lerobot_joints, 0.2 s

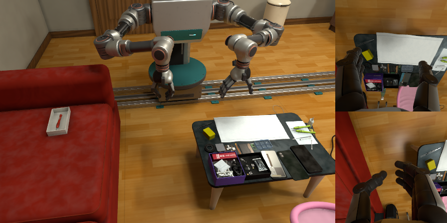R joints 82 32 -75 99 85 -102 -20, 620 -174 486, 0 0 -100, 7 100 0, 18, tips 0 -19 145, 23 17 147, 0 17 147, -23 18 147. L joints 85 32 -78 95 86 -99 -32, 641 189 483, 0 0 -100, 6 100 0, 126, tips 0 76 145, 23 -74 147, 0 -74 147, -23 -74 147. Torso joints 172. Base. Camera 1547 -267 1192, -75 9 -66, 13 99 -1
{"right_j1.pos": 82.1, "right_j2.pos": 31.7, "right_j3.pos": -74.6, "right_j4.pos": 99.2, "right_j5.pos": 85.1, "right_j6.pos": -101.9, "right_j7.pos": -20.2, "right_grip.pos": 15, "right_thumb_x.pos": 0.0, "right_thumb_y.pos": -18.8, "right_thumb_z.pos": 145.0, "right_index_x.pos": 23.0, "right_index_y.pos": 17.2, "right_index_z.pos": 146.8, "right_middle_x.pos": 0.0, "right_middle_y.pos": 17.3, "right_middle_z.pos": 146.9, "right_ring_x.pos": -23.0, "right_ring_y.pos": 17.7, "right_ring_z.pos": 146.9, "left_j1.pos": 84.6, "left_j2.pos": 31.9, "left_j3.pos": -78.2, "left_j4.pos": 94.6, "left_j5.pos": 86.0, "left_j6.pos": -99.2, "left_j7.pos": -31.7, "left_grip.pos": 100, "left_thumb_x.pos": 0.0, "left_thumb_y.pos": 75.7, "left_thumb_z.pos": 144.9, "left_index_x.pos": 23.0, "left_index_y.pos": -74.0, "left_index_z.pos": 146.6, "left_middle_x.pos": 0.0, "left_middle_y.pos": -74.0, "left_middle_z.pos": 146.6, "left_ring_x.pos": -23.0, "left_ring_y.pos": -74.0, "left_ring_z.pos": 146.6, "t1.pos": 172.4, "forward.pos": 0.0, "left.pos": 0.0, "turn_left.pos": 0.0}

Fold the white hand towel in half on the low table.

{"right_j1.pos": 82.2, "right_j2.pos": 31.6, "right_j3.pos": -74.6, "right_j4.pos": 99.1, "right_j5.pos": 85.1, "right_j6.pos": -102.0, "right_j7.pos": -20.1, "right_grip.pos": 15, "right_thumb_x.pos": 0.0, "right_thumb_y.pos": -19.5, "right_thumb_z.pos": 145.0, "right_index_x.pos": 23.0, "right_index_y.pos": 16.7, "right_index_z.pos": 146.8, "right_middle_x.pos": 0.0, "right_middle_y.pos": 17.0, "right_middle_z.pos": 146.9, "right_ring_x.pos": -23.0, "right_ring_y.pos": 17.1, "right_ring_z.pos": 146.9, "left_j1.pos": 84.5, "left_j2.pos": 32.0, "left_j3.pos": -78.1, "left_j4.pos": 94.6, "left_j5.pos": 86.1, "left_j6.pos": -99.1, "left_j7.pos": -31.8, "left_grip.pos": 100, "left_thumb_x.pos": 0.0, "left_thumb_y.pos": 75.7, "left_thumb_z.pos": 144.9, "left_index_x.pos": 23.0, "left_index_y.pos": -74.0, "left_index_z.pos": 146.6, "left_middle_x.pos": 0.0, "left_middle_y.pos": -74.0, "left_middle_z.pos": 146.6, "left_ring_x.pos": -23.0, "left_ring_y.pos": -74.0, "left_ring_z.pos": 146.6, "t1.pos": 172.4, "forward.pos": 0.0, "left.pos": 49.0, "turn_left.pos": 0.1}
